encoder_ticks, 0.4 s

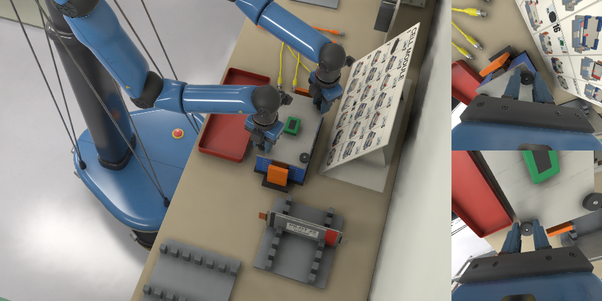R joints -6 13 92 0 -105 111, 510 -172 124, 0 0 -100, 97 -26 0, 27. L joints -21 45 40 0 -85 -111, 635 5 124, 0 0 -100, 74 -67 0, 27. Torso joints 802. Base. Camera 704 -1035 1677, -16 46 -87, 95 31 -2
1983,2194,3096,2050,853,3308,27,1811,2557,2500,2046,1085,784,27,802,0,0,2048

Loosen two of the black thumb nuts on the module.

1985,2196,3093,2049,853,2727,0,1810,2555,2505,2043,1086,1363,0,802,0,0,2048
